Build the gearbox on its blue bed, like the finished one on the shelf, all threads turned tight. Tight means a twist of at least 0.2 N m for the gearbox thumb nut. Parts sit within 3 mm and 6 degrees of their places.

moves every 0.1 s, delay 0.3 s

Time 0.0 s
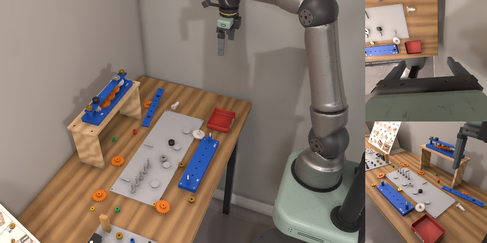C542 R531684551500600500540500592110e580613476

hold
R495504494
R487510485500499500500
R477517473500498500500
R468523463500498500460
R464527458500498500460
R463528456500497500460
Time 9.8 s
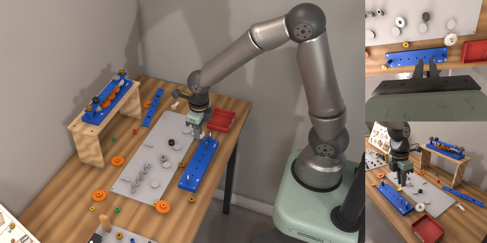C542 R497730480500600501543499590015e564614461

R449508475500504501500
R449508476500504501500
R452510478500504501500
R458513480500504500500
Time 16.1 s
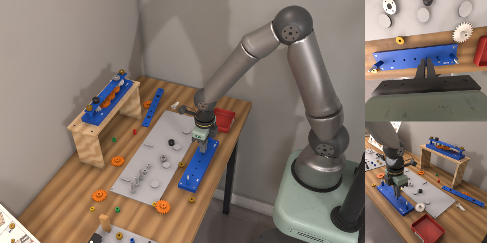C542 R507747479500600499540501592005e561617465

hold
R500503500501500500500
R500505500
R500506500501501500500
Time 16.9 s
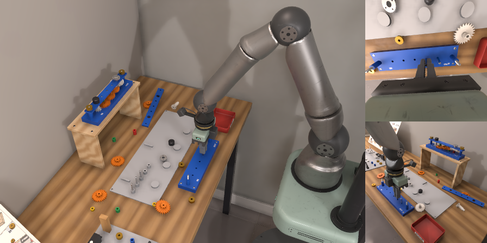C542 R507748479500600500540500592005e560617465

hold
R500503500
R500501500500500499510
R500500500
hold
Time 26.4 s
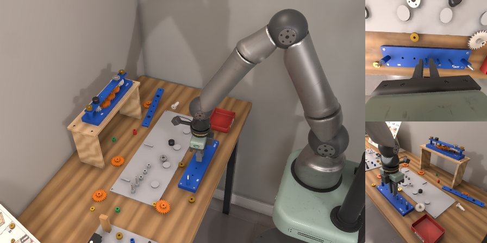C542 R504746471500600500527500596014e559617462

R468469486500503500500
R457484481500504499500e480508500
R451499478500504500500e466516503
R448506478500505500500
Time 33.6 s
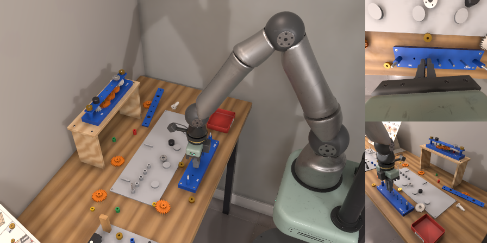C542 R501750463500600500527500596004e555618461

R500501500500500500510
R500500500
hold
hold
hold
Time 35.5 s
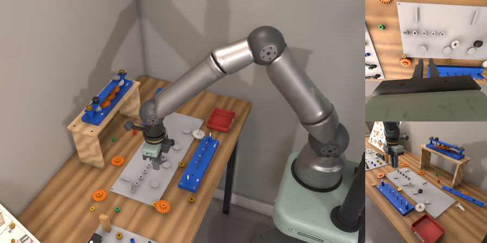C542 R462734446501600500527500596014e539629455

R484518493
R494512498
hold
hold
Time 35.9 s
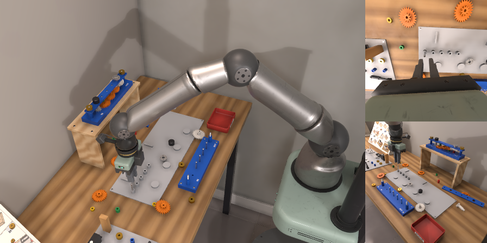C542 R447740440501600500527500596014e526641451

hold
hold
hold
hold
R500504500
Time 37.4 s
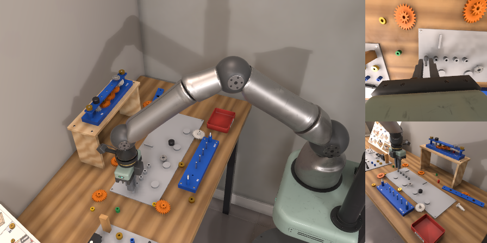C542 R446749440500600500527500596014e523645451

hold
hold
hold
hold
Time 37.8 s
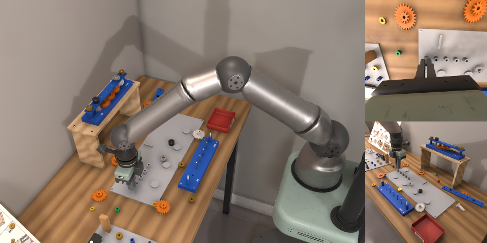C542 R446749440500600500527500596004e523645452

R500492500
R503484500
R514482504500501500500
R528484509500502500500
R542489513500503500500
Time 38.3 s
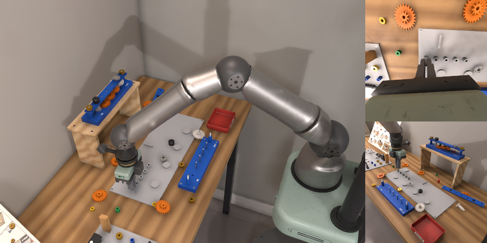C542 R446748440500600500527500596004e524644452

R552494516500504499500
R555497517500504499500
R556498518500504499500
R556499517500504499500
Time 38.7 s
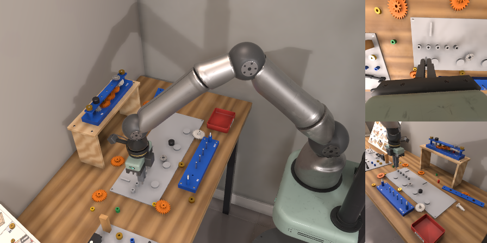C542 R461741444499600500531500595005e537630454

R553501516500504500500
R543507514500503500500
R532511510500502499500
R516511505
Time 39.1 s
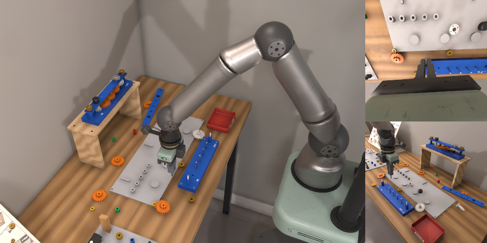C542 R483740451500600500536500593005e550621456

R505508502
hold
hold
hold
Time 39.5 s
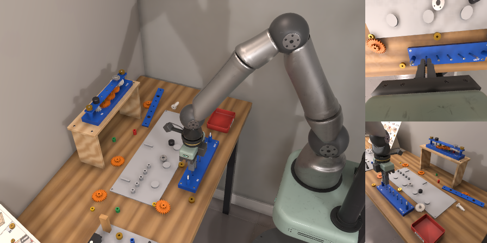C542 R497744455500600500539500592005e556618457

hold
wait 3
R500501500499499501500
R500502500499496501500
R500503500499491501500
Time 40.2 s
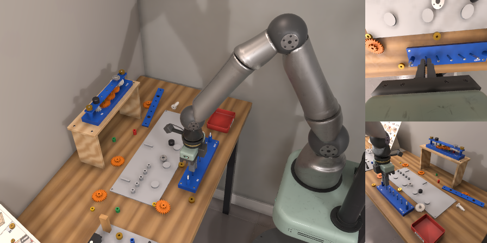C542 R497745455500600500539500592005e556618457

R500503499500487500500
R500503500500485500500
R500504500500486500500
R499503500500492501500
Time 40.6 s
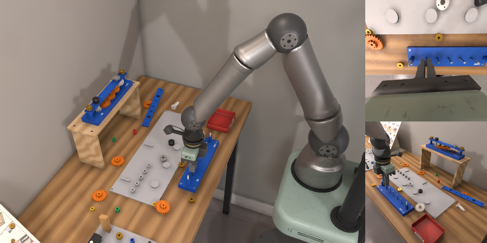C542 R497746455499600498530502595005e556618458

hold
hold
R499503500501500499500
R499505500
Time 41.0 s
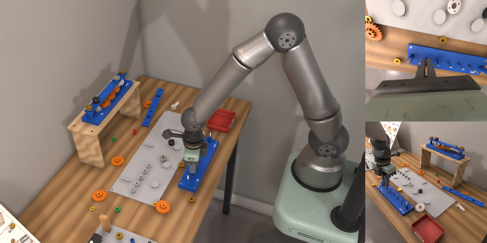C542 R497747455499600498514502599005e555618459

R499507500501500500500
R499507500
R499508500
R499509500
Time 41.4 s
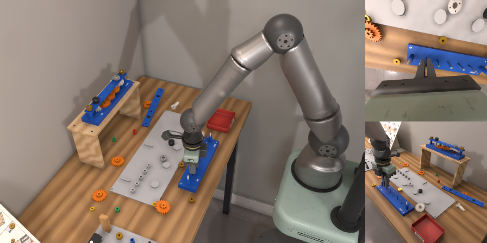C542 R497748455501600499514501599005e554619459

hold
hold
R500502500
R500500500500500500510
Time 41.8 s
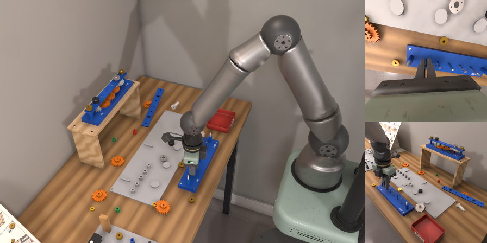C542 R497750455500600500514500599005e552620459

hold
hold
hold
hold
hold
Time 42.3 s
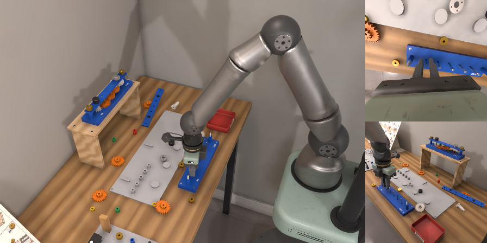C542 R497750455500600500513500599015e553620459

R500492500
R500483500
R498473501
R495466505500500501500
R484466518501502503500
R471474530502503506509
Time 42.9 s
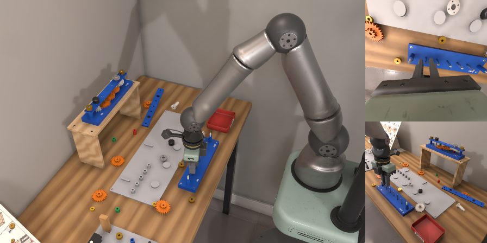C542 R497743455500600500513500599015e558617458

R462491538502503508500
R460505542502504508500
R458511544503504509500
R458512544503504510500
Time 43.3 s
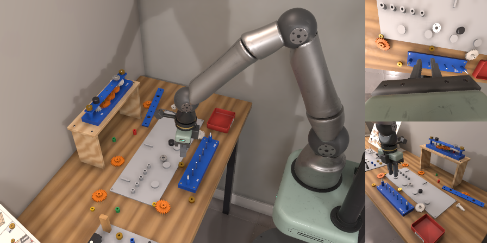C542 R488732464493600502516499599024e562615459

R459512543502504510500
R459512543502504509500
R458512543502503510500e478523524
R458512542502503510500e479525525
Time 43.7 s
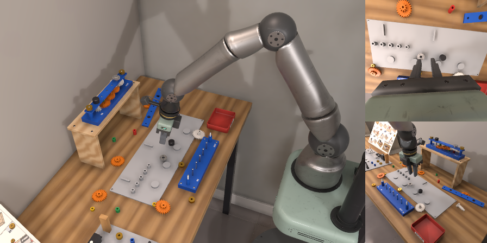C542 R469736484480598506523498597024e552622466

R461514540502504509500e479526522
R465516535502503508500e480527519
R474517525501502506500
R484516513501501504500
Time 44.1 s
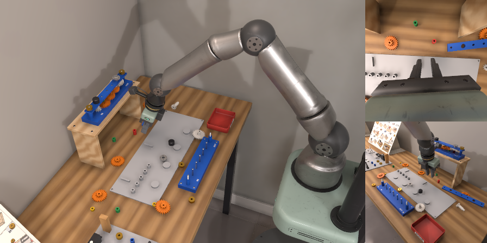C542 R449742505467594511529499596024e540635479

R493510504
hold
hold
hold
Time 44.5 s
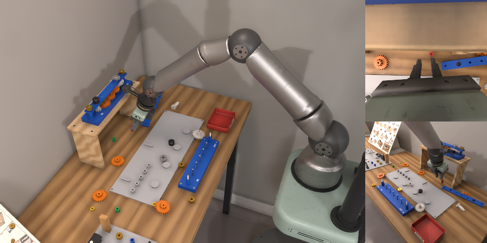C542 R441748512462591513530500595024e535642483

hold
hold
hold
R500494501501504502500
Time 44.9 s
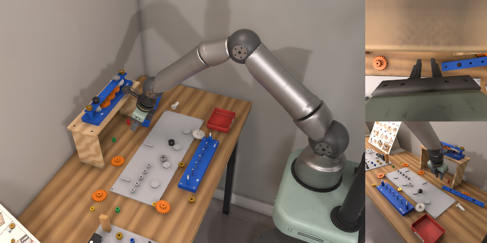C542 R442748512461591513530500595024e535642483

R501489503503509503500
R499491506506515506500
R497496509508519509500
R496498510508521511500
R495497512508521513500
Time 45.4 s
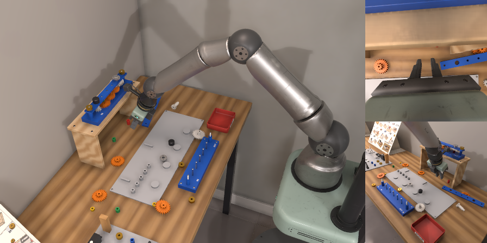C542 R442745513460589519540498592024e535640479

R492498515508519513500
R489500517507515511500
R489506516504509507500
R491511513
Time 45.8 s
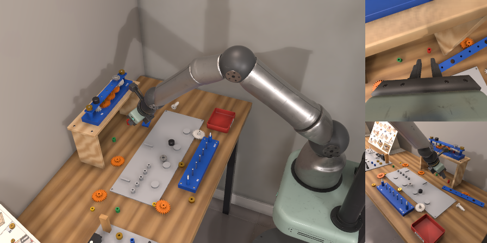C542 R440745518455578543566497575024e527641458

R495508508
hold
hold
hold
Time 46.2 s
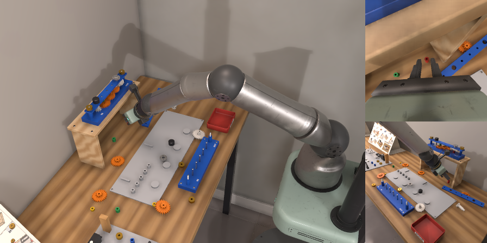C542 R436747525454572551574500567024e520650449

hold
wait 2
R498504503
R497508505
R497510506
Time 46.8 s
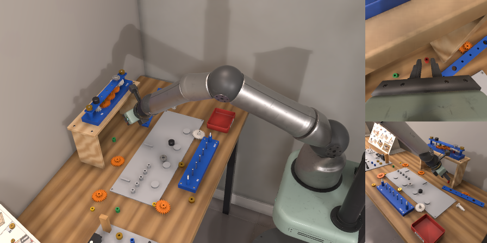C542 R435748525453572551574500567024e519651450

R496509505
R496510504
R496510503
R497505502
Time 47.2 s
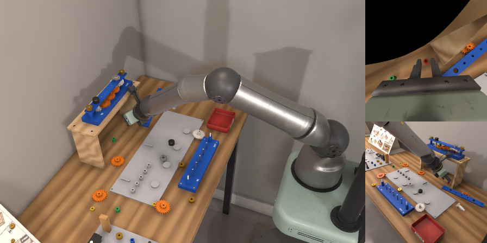C542 R434751527454572551574500567024e518653451

R500502501
hold
R500500500500500500476
hold
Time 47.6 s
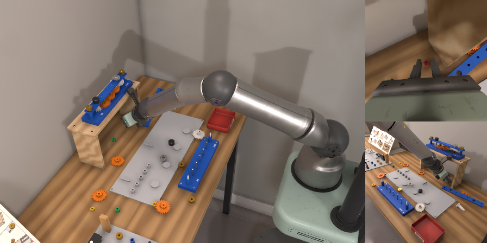C542 R433754528454572551574500567024e516657453

hold
hold
hold
hold
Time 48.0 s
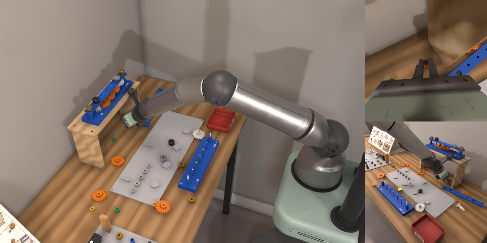C542 R433754528453572551574500567013e516657453

R501497500
R503493498
R514487490
R526483482500501500500
R539484476499504500500
R549489474497508499500
R552490474495515497500
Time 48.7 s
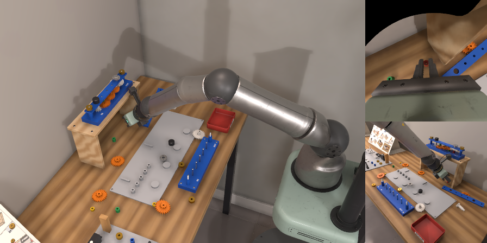C542 R436751526454572551574500567013e518653451

R552491475494522496500
R550493475495525497500
R549493476496526497500
R547492477498527497500
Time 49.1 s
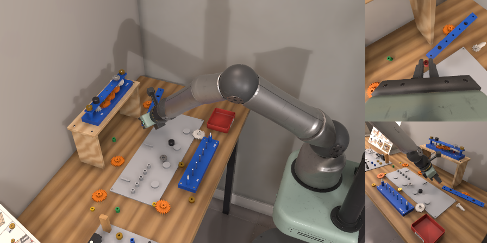C542 R456745515461575553582502557013e527641436

R547492477499527497500e515504460
R548491476501526498500e516506461
R548491477503526498500e515510460
R547491477505526498500e515514460
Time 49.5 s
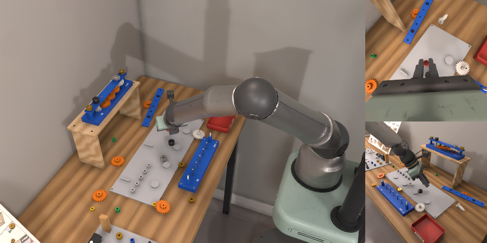C542 R480741503489580559598501518013e536640413

R545493478507525498500e513517463
R538499481507521499500
R528506485506516499500
R515509492503509499500
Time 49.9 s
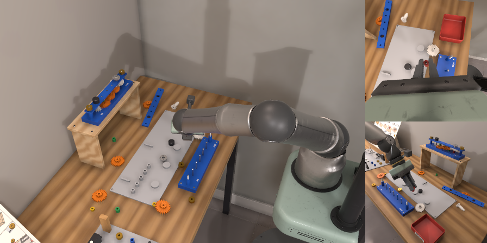C542 R498738494511578562599499484013e541643400

R505508498
R501504500500501500500
R500501500
hold
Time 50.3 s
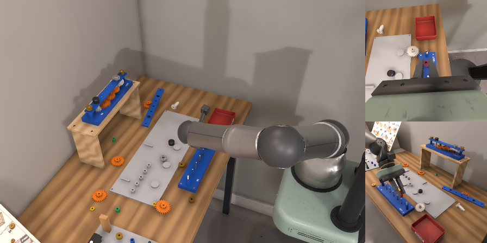C542 R511740487527572564592500461013e543650390

hold
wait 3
R500500500500499500500
R501501501500498500500
R501502501500494500500
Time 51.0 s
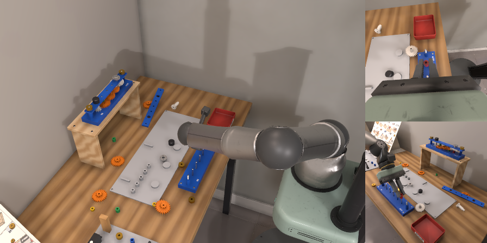C542 R511740487528572564592500460013e543650390

R499503500500489500500
R499503500500486500500
R499503500500484500500
R500503500500488500500
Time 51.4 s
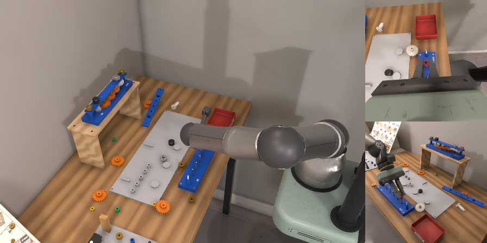C542 R511741488523572565594500467013e544650389

R500504500
R500505500500499500500
R500505500
R500505500
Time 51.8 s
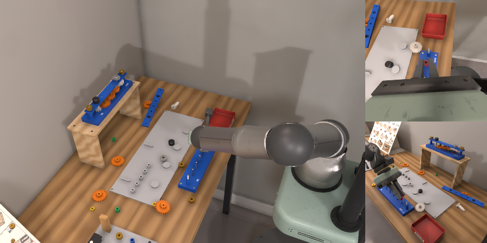C542 R511742487510572568599500485013e548647388

R500505500
R500504500
R500505500
R500505500
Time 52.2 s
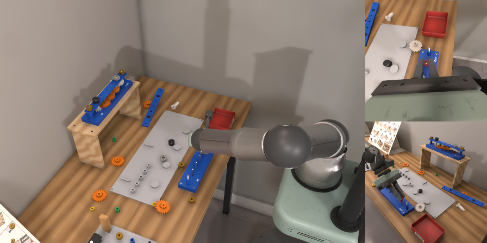C542 R511745487510572569599500485013e547648388

R500505500
R500505500
R500504500
R500504500
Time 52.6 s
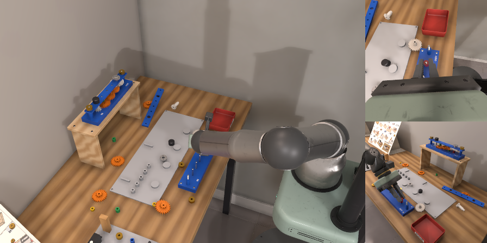C542 R511747487510572569599500485013e546649388

R500505500
R500504500
hold
R500500500500500500510
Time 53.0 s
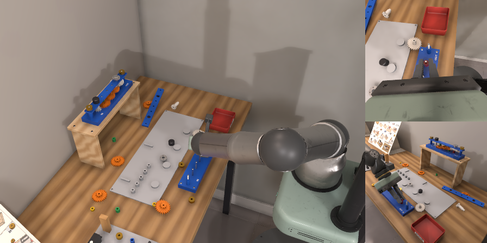C542 R511749487510572568599500485013e544650388

R500500500500500500509
hold
hold
hold
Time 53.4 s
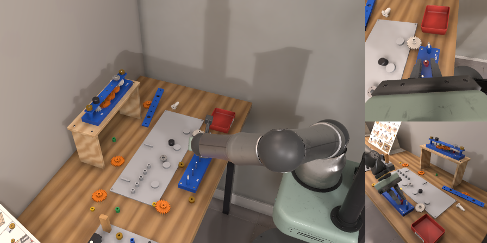C542 R511750487510572568599500485023e544651388

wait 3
R500493500
R499484499
R494476495498500500500
R486473488496500501500
R473481477492500501500
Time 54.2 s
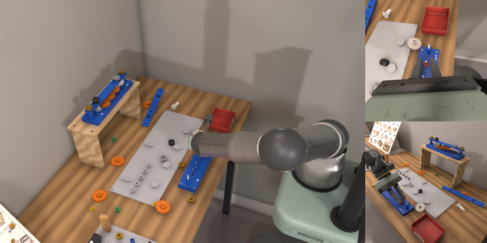C542 R511747487510572568599500485022e545650388

R461493466489500501503
R455502462488500501500
R455507461487500502500
R454508461486500502500
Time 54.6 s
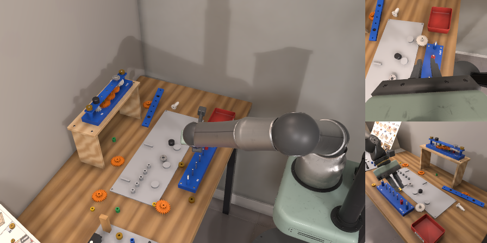C542 R502738480509578561599500486022e550642391

R454508460486500502500
R454508460486500502500
R454508460486500503500
R454508460486500503500
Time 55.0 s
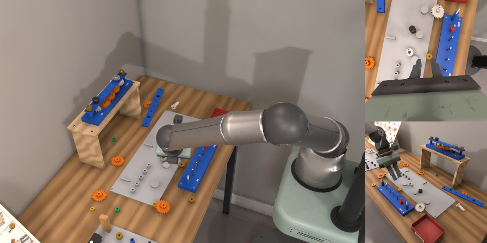C542 R479741460507590543599499486025e543641399

R454508460486500502500
R454508460486500502500
R455508460487500502500
R457509462487500502500
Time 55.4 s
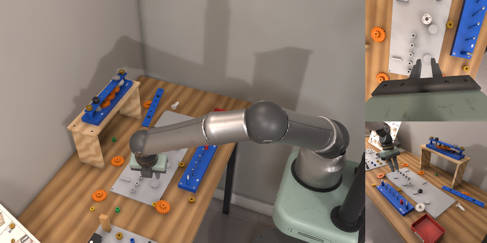C542 R458744442504597523599500486025e534646405

R461511466488500502500
R472513476491500502500
R484514486494500501500
R492510494
